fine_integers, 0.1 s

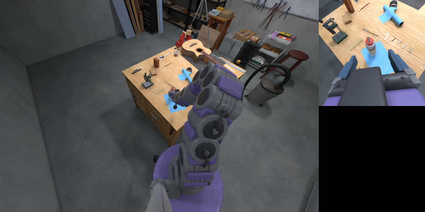R 610 -42 1135, 77 -6 -64, -7 -100 1, 94. Base. Head -4 58. Camera 43 135 1852, 53 -4 -85, -7 -100 0
61005,-4190,113526,28062,-902,13217,9400,0,0,0,-692,10125

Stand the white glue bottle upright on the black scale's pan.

63171,-3737,110475,28123,-763,13201,9400,-3,2,0,-695,10123
